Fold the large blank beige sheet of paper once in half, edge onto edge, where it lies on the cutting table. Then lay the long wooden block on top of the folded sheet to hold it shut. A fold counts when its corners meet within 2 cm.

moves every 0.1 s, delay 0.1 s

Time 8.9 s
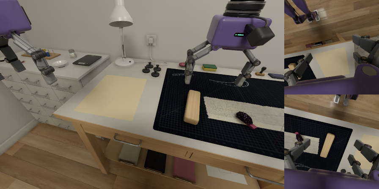C538 R551551325500600500404500527128e610503266 L428543315500600500404500527128e368513265

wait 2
L501501502501500499500
L501502505501499498500
L502503507502499497500
L503504511503499496500
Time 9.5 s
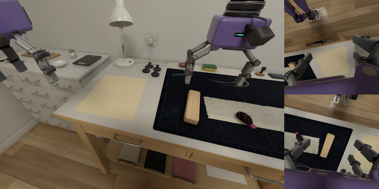C538 R551551325500600500404500527128e610503266 L428544317503600502404502526128e368513264

L503505514504498494500
L503506517506497493500
L502507521507497492500e496506494
L502507524508497492500e496509496
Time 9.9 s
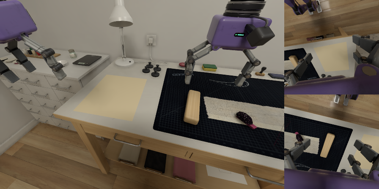C538 R551551325500600500404500527128e610503266 L429546324512599509403510523128e366514262

L502507528509497491500e495509494
L500507531511496490500e495508492
L498507534512495489500e494509490
L496507536513495489500e494510490
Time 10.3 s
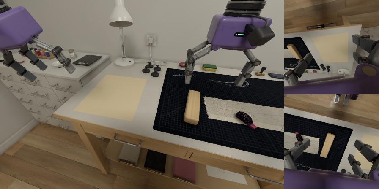C538 R551551325500600500404500527128e610503266 L430549338526593525404521520128e364518259

L492507539515495489500e493513489
L490507541516495489500e493515489
L486507542517494489500e493518489
L483506543519494489500e493520489
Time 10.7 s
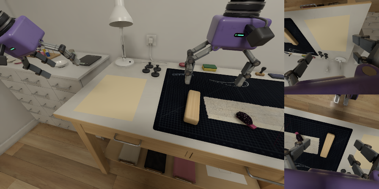C538 R552551325500600500404500527128e610503266 L426553355537580546407532519128e362524256

L480506543520494490500e493521488
L476507542520493491500e494523490
L473507541521493492500e495525492
L472507540523493494500e496526494
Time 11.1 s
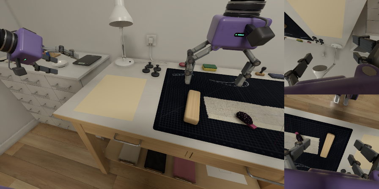C538 R551551325500600500404500527128e610503266 L416556374542557570411539522128e360533253

L472507539524493497500e497527497
L473504539525494501500e499527504
Re500500500 L477499539526495505500e502524510
Re500501500 L483495537526496510500e504521516
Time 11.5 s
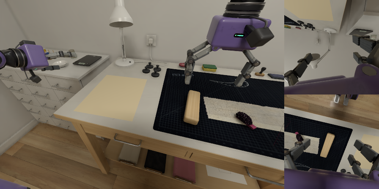C538 R552551325500600500404500527128e610503266 L405558391536528589408530527128e360545255

L491489534525499513500e506517519
L498485530524501516500e507512522
L504483527524502518500
L511482523523504519500e509511523
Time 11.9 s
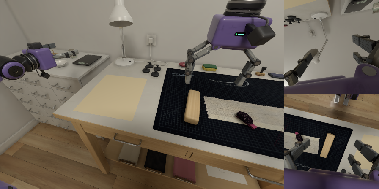C538 R551551325500600500404500527128e610502265 L404552404534501594406497534128e363548265

L517483519522505520500e510512524
L522484514522507521500e510507523
L527487510521509522500e510502522
L530491506519510522500e510500521
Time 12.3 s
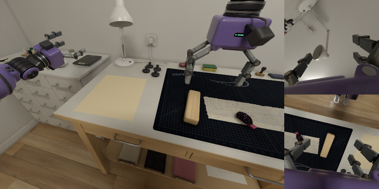C538 R552551325500600500404500527128e610502266 L413545411546483587417457536128e367551275

L531495503517511522500e510497520
L531500499516512523500e510496520
L529505497514512523500e509493517
L527509495513512523500
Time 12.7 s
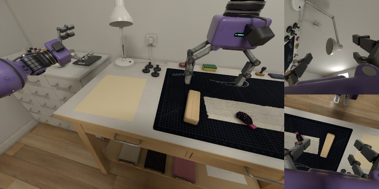C538 R551551325500600500404500527128e610502265 L427545411567483572444424533128e372549284

L524512493511513522500
L519516492509513522500
L514519491507512522500
L510521491506512521500e507489510
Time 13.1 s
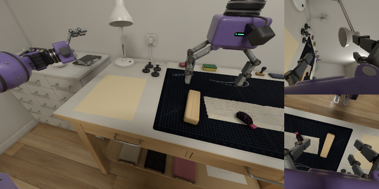C538 R551551325500600500404500527128e610502265 L436552408583498556479406527128e375546289

L506521491505512521500e507489509
L501521491503511520500e507488510
L497521491502509518500e505488506
L494520491501508517500e504490505
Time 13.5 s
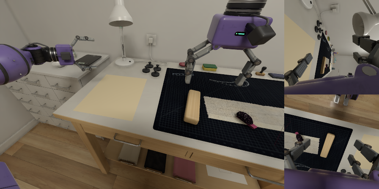C538 R551551325500600500404500527128e610502265 L436561404588520543512403521128e378541293

L492520492500508516500e505492505
L489516493500507515500
L489514493500506513500
L489514493499505511500
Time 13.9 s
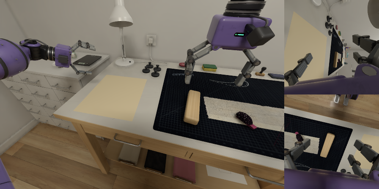C538 R552551325500600500404500527128e610502266 L432569400585540534535408518128e379539295

L489510495499504510500
Re500500500 L490509495499503508500e502493502
L492506496499502506500e501494502
L494504497499502505500e501497502
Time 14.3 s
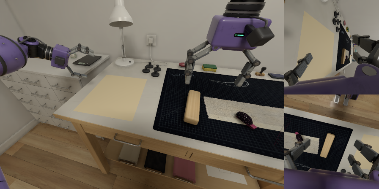C538 R551551325500600500404500527128e610502266 L428573398581550529547414517128e380536296

L496503499499501503500e501499502
L499501500e500499501
Le500500500
hold
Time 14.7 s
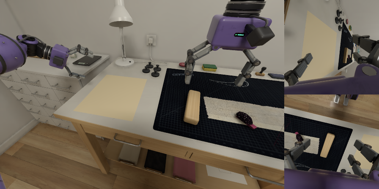C538 R551551325500600500404500527128e610502266 L427574398580553528550415518128e380536296

hold
R497501502500501501500 L499500500500500500490
R479508513498508505500 L497503500
R460515525495516510500 L495507500500501500481
R450519531494519513500 L493510501500501499500
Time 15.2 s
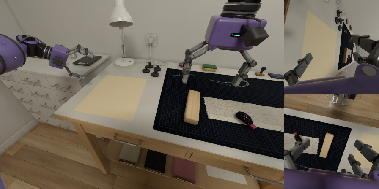C538 R545553329495600498406496535128e606505273 L426574398580553528550415517127e380537297

R449520532495520514500e477512528 L493510501501501499475
R450519530496520514500 L495507499501501499500
R451518529496520513500 L495506498500500499491
R451518530495520513500 L494508499500500499500
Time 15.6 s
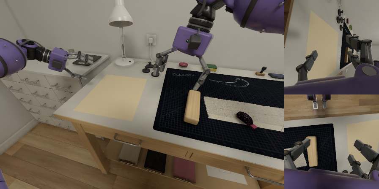C538 R524561342474596495423483562128e595511285 L423578398581551527549414516097e381539297

R450519531495520514500 L494510500500501499487
R450519532496520514500e478519519 L494509501500501499500
R450518531496520514500e476517518 L494508500501501499488
R450517531496520514500 L494507499
